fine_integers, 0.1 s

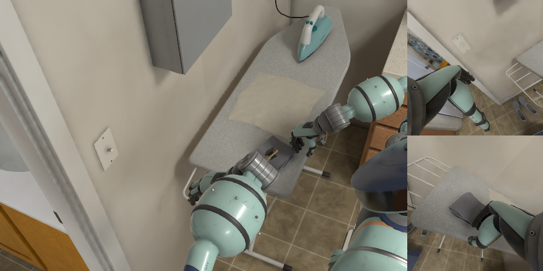R 349 -393 931, -9 1 -100, 97 -23 -9, 24, tips 15 27 124, 21 66 125, 4 67 125, -13 67 122. L 427 52 1191, 0 0 -100, -100 0 0, 96, tips 15 12 123, 21 -106 124, 4 -106 125, -13 -107 122. Camera 117 577 2097, 36 -57 -74, -89 -45 -8
34911,-39252,93130,-24138,-19053,942,2409,1516,2746,12442,2091,6644,12536,375,6667,12509,-1254,6693,12168,42653,5243,119128,-22201,22208,19,9600,1503,1196,12309,2111,-10564,12424,397,-10618,12530,-1256,-10691,12154

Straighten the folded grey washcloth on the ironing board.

34573,-39625,95582,-24353,-18548,966,2407,1508,2758,12442,2091,6672,12510,372,6663,12513,-1242,6645,12202,42665,5266,119109,-22205,22210,8,9600,1502,1195,12310,2112,-10563,12425,397,-10616,12531,-1257,-10692,12153
